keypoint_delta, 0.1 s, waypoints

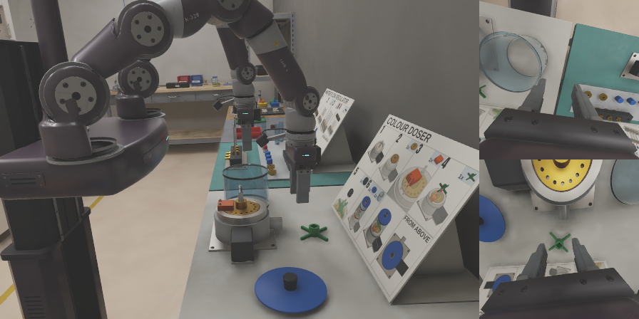R 127 331 806, -2 100 -1, -10 1 99, 50. L 10 282 1114, 1 100 0, 1 0 100, 52. Base. Camera 443, -1 29 96, 100 5 0

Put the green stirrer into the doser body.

R532550496505500500503500500 L500500500500500500499500500 B501499500
